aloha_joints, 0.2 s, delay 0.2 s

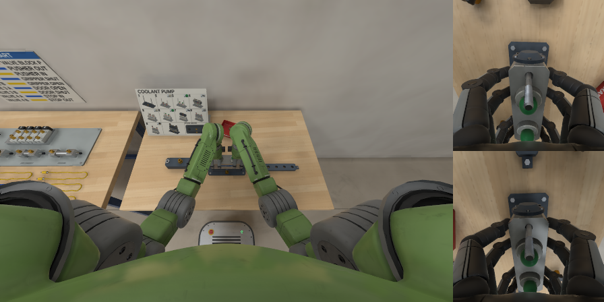R joints -19 -11 54 56 43 -123 -118, 474 -60 105, 0 0 -100, -100 0 0, 49, tips 19 -32 146, 18 33 146, -18 33 146, -18 -32 146. L joints -20 -10 50 60 137 124 -23, 473 54 104, 0 0 -100, 100 0 0, 49, tips 19 33 146, 18 -32 146, -18 -32 146, -18 33 146. Torso joints 843. Base. Head 0 60. Camera 102 0 853, 50 0 -87, 0 -100 0
[-0.351, -0.170, 0.875, 1.043, 2.383, 2.170, -0.407, 0.39, 0.019, 0.033, 0.146, 0.018, -0.032, 0.146, -0.018, -0.032, 0.146, -0.018, 0.033, 0.146, -0.339, -0.198, 0.949, 0.975, 0.744, -2.145, -2.062, 0.39, 0.019, -0.032, 0.146, 0.018, 0.033, 0.146, -0.018, 0.033, 0.146, -0.018, -0.032, 0.146, 0.843, 0.000, 0.000, 0.000, -0.001, 1.046]

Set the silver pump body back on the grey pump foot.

[-0.353, -0.164, 0.856, 1.043, 2.396, 2.147, -0.389, 0.27, 0.019, -0.001, 0.133, 0.019, 0.017, 0.120, -0.017, 0.017, 0.121, -0.017, -0.016, 0.123, -0.339, -0.197, 0.936, 0.978, 0.733, -2.126, -2.075, 0.27, 0.018, 0.003, 0.131, 0.018, -0.017, 0.121, -0.018, -0.017, 0.120, -0.018, 0.017, 0.120, 0.843, 0.000, 0.000, 0.000, 0.000, 1.044]
